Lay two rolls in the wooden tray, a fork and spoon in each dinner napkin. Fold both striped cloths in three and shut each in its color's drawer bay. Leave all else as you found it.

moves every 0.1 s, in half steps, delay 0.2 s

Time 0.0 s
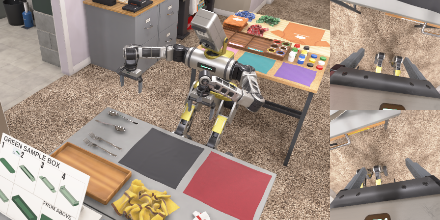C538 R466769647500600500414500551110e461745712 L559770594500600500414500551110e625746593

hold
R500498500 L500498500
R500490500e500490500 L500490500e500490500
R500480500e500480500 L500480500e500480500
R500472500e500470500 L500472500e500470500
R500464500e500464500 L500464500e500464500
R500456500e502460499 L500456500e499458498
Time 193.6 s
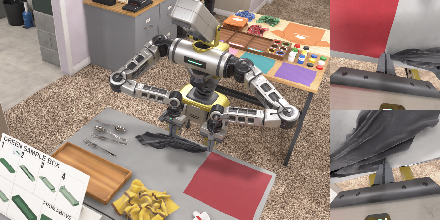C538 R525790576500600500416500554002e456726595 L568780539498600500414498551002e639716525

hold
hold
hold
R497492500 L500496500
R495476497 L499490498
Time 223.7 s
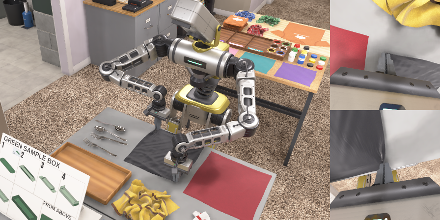C538 R505789586500600500414500552002e441724617 L527788497499600501411499545002e596722517

L501500489500504500500
L500502490
L501502489498504501500
L503500490
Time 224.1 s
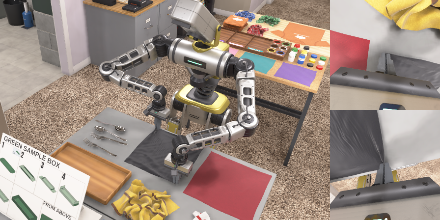C538 R505789586500600500414500552002e441724617 L527788494499600501412499547002e595722517

L503500490500502500500
L501500489500504500500
L501502489500504500500
L500502490500504500500
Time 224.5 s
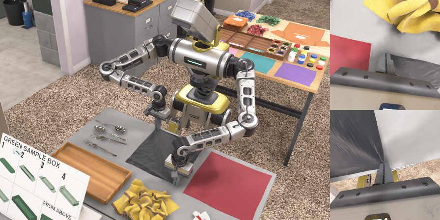C538 R505789586500600500414500552002e441724617 L528788492499600501413498549002e595721517

L501500492
L501500494
L502500496
hold
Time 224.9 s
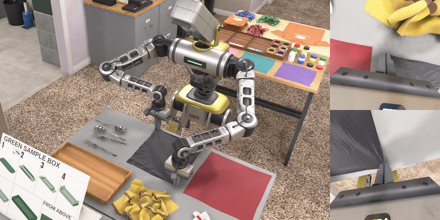C538 R505789586500600500414500552002e441724617 L528788490499600501414498551002e595721517

hold
R498500501 L500500500
R495500504
R492502506
R492502506
R494502505
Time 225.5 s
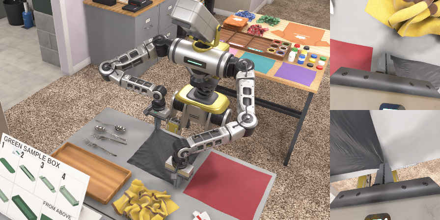C538 R505789586500600500414500552002e440724618 L528788490499600501414498551002e595721517

R494502505
hold
hold
hold
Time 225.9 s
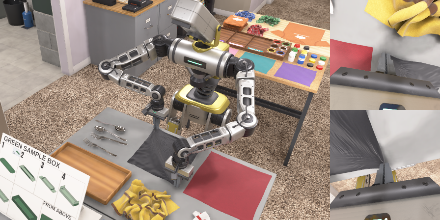C538 R503789587500600500414500552002e440724620 L528788490499600501414498551002e595721517

hold
R498500501502500499514
R496500501502500499510
R494498502
R494498502498500501504
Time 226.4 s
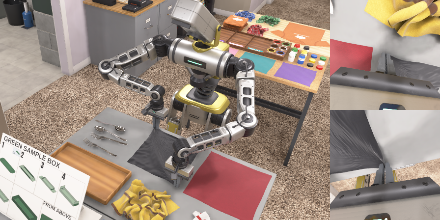C538 R503789588500600501414500552016e439723620 L528788490499600501414498551002e595721517

R494500502
R495502504500500500508
R495500504
R495500504
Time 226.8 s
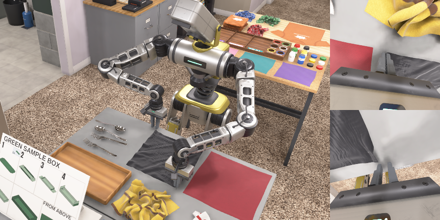C538 R502789588500600500414500552017e439723621 L528788490499600501414498551002e595721517

hold
R500500500
hold
hold
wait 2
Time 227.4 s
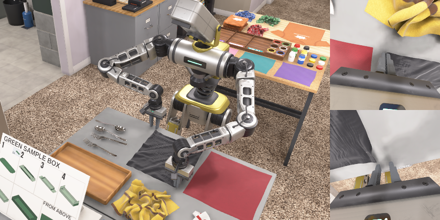C538 R501789589500600500414500552024e438723622 L528788490499600501414498551002e595721517

R499484498 L500500500501502502500
R497468492500500500503 L500500500502502503500
R489458480500504500500 L500500500503500508500
R484456470500510500509 L500500500506500511500
R483470465500522500500 L500500500506500511500
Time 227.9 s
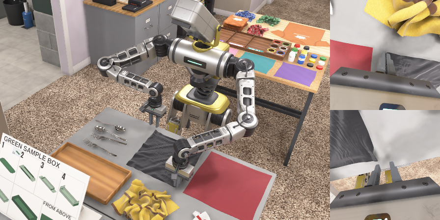C538 R500783587500600500415500552027e438720622 L528788490496600502414495551002e596722517

R484486464500530500508 L500500500505500509500
R487494467500532500500 L500500500505500506500
R489496470500534500508 L500500500504500505500
R492498473500534500500 L500500500504500505500
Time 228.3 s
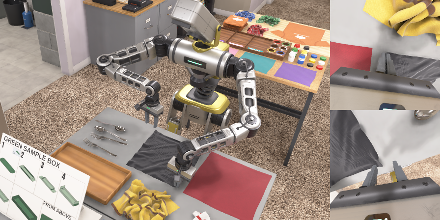C538 R497779579500600500427500568044e438717620 L528788490489599507415487551002e599723517

R493498475500534500508 L500500500504500505500
R492498473500534500500
R492498473500532500508 L500500500501500504500
R493498475500532500500 L500500500502500506500
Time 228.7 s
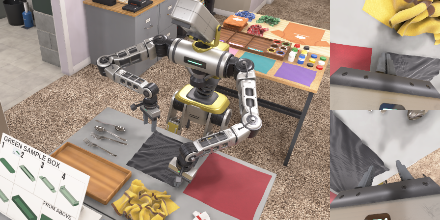C538 R495778573500600500448500585060e438718618 L528788490486599509415484550002e600723517

R491498476500534500507 L500500500504500505500
R491500476498534501500 L500500500502500503500
R493500475498534501506 L500500500502500503500
R493498475500534500500 L500500500504500505500
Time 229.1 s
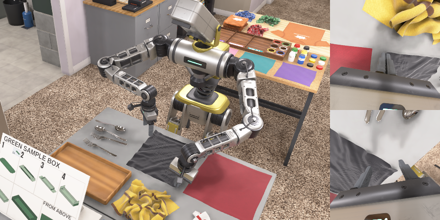C538 R493778568500600500471500596075e440719616 L528788490483598510416480550002e601724517

R492500473500532500505 L500500500504500505500
R492500473500532500500 L500500500502500506500
R493500472500534500505 L500500500503500508500
R492502471500534500500 L500500500503500508500
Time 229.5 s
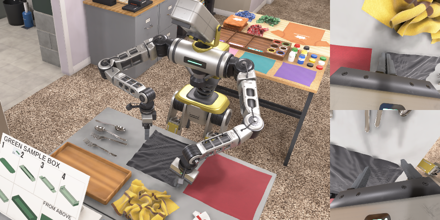C538 R491778562500600500496500600086e441720613 L528788490479597513417476550002e602724517

R490504472500532500503 L500500500505500506500
R490506472498532501500 L500500500505500506500
R490508472498534501504 L502498499503500508500
R490510472500534500500 L502498499505500509500e510498500
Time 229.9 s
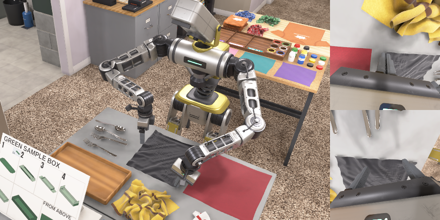C538 R489778555500600500522500598094e443721610 L528788490474595516418470549002e604725518

R492514473500532500500 L500498500506500508500
R493526475500530500500 L500498500506500511500
R495538478500526500500 L498500501506500511500
R497540487498514501500 L498500501505500509500
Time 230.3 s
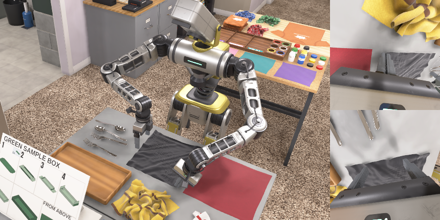C538 R487782549500600501546499589098e445723607 L528787490468593519420462547002e606726518

R499536496497504500505 L498500501504500505500
R500522500
hold
R500500500500500500496
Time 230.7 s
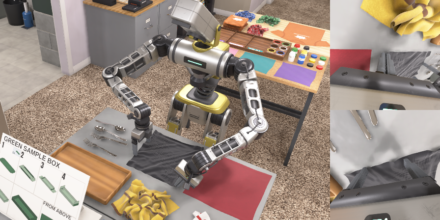C538 R487789548500600500551500586103e447726607 L528787490464591522422458546002e607726518

hold
hold
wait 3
R500502500500500500504
hold
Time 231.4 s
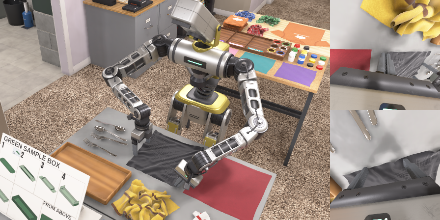C538 R487789548500600500551500586099e447726607 L528787490464591522422458546002e606726518

R500502500500498500496
R497504502
R492504503
R489502506
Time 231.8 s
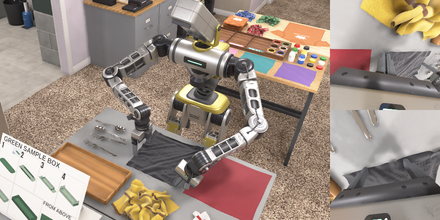C538 R487790548500600500551500586099e447726607 L528787490464591522422458546002e606726518

R489502506
R491504507
R491502507500502500504
R488502507
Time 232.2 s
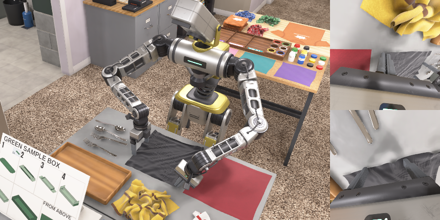C538 R485790549500600500551500586099e446726609 L528787490464591522422458546002e606726518

R488504507
R489502506501500502496
R491502507
R489502506
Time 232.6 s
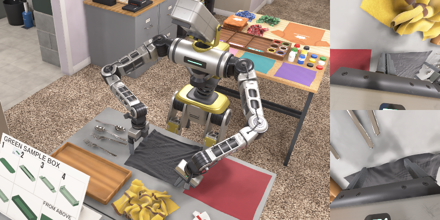C538 R483790550500600500551500586100e444726611 L528787490464591522422458546002e606726518

R489504506
R492504506
hold
R498502501500500500500
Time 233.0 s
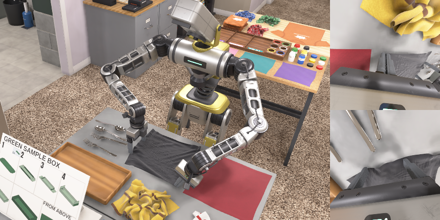C538 R481790551500600500551500586099e444725612 L528787490464591522422458546002e606726518

R498502501500500500504
hold
R498504501500500500496
hold
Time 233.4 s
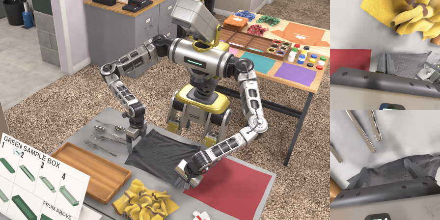C538 R481790552500600500551500586103e443725613 L528787490464591522422458546002e606727518

hold
hold
R500486500
R498470501500500500490
R488454507500500500492
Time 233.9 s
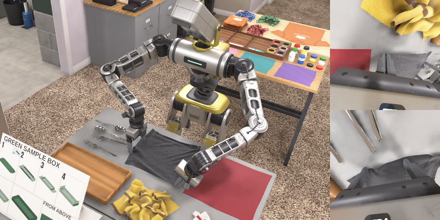C538 R481789552500600500551500586099e443725613 L528787490464591522422458546002e606727518

R476446514500500500485
R461452525 L500500500
R449464533500500500480
R442476536
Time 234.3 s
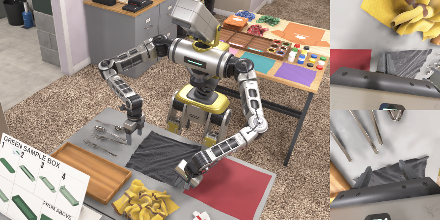C538 R476778555500600500551500586074e439720617 L528787490464591522422458546002e606726518

R440482537500500500487
R439490538
R437498537500496500490
R439506536502492499500
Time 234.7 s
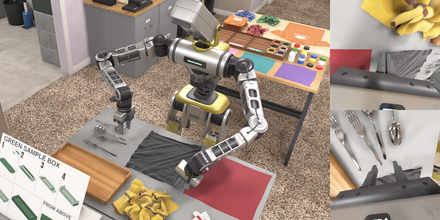C538 R462774563500600500551500586043e434715630 L528787490464591522422458546002e606726518

R440512534501490502497
R454514529501492502500
R468514520500494500500
R482508509500496500500
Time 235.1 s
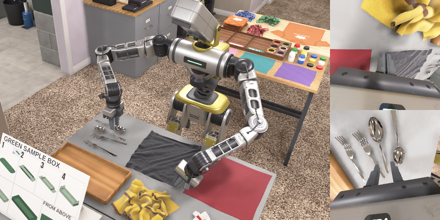C538 R450776571500600500546500589030e433714640 L528787490464591522422458546002e606726518

hold
hold
hold
R497504500500500500503
R496508501500502500494
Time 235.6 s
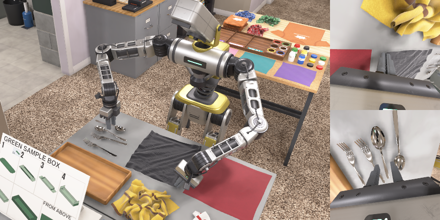C538 R448777572500600500544500590030e433714642 L528787490464591522422458546002e606726518

R493514501
R490518500500504500497
R490522500
R493524501500502500500
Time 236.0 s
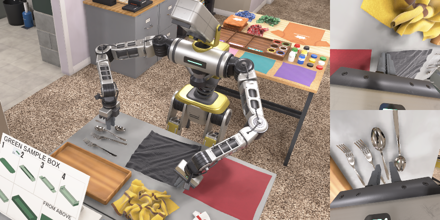C538 R446779572500600500545500589022e433714642 L528787490464591522422458546002e606726518

R497522500
R500522500
R501522502
R500522500
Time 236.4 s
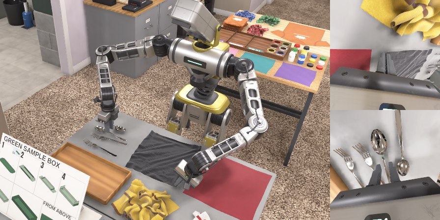C538 R445784572500600500546500589022e433716642 L528787490464591522422458546002e606726518

R500518500
R500514500
hold
hold
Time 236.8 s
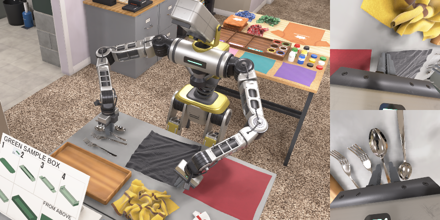C538 R445789572500600500546500589022e434718641 L528787490464591522422458546002e606726518

hold
R500500500500502500478
hold
R500500500500500500500
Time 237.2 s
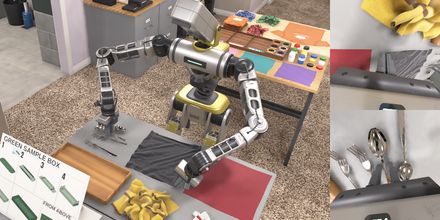C538 R445789572500600500547500588010e434718641 L528787490464591522422458546002e606726518

hold
hold
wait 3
R502482499
R504464499
